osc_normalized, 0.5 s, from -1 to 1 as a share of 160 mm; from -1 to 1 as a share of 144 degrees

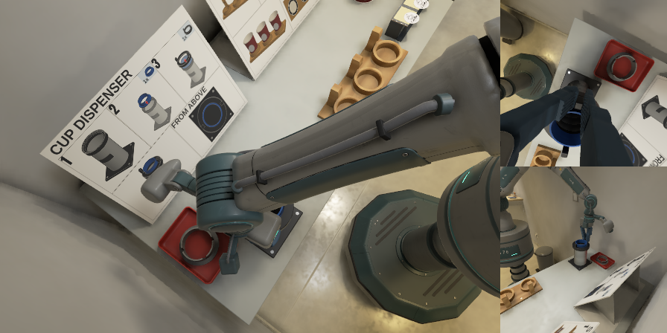R 383 511 172, 0 0 -100, 92 38 0, 11. Base. Camera 279 534 755, 32 -17 -93, -63 -77 -7

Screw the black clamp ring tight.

[0.080, 0.012, 0.004, 0.000, 0.000, -0.088, 1.00, 0.000, 0.000, 0.000]
